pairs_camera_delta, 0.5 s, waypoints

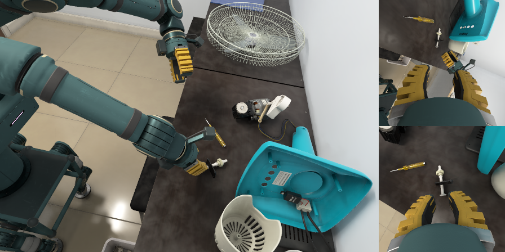R 18 90 610, 45 36 82, 40 74 -54, 27. L -20 -149 668, 22 97 -5, 32 -12 -94, 46. Camera 1375, 8 -61 -79

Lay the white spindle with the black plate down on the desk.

R: position x=-14 y=-10 z=-24 rotation rx=+0.0 ry=-0.2 rz=+0.1 grip=-2 | L: position x=+0 y=+0 z=+0 rotation rx=+0.1 ry=-0.1 rz=+0.1 grip=-2
